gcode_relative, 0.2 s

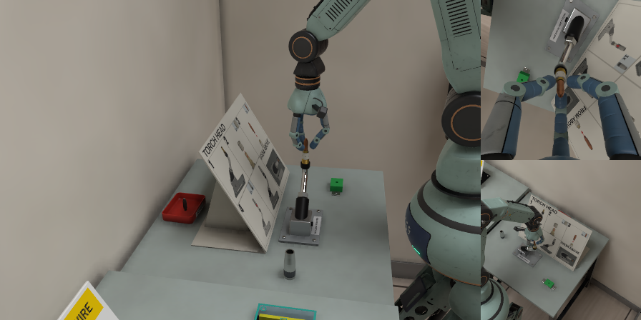R 307 -158 216, 0 0 -100, 97 -26 0, 19, tips 0 -17 147, 15 9 146, -15 9 146. Base. Camera 466 945 722, 1 -90 -44, -100 1 -4

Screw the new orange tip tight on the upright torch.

G91 G1 X0.1 Y-0.2 Z-0.4 A0.0 B0.0 C26.0 S19.0
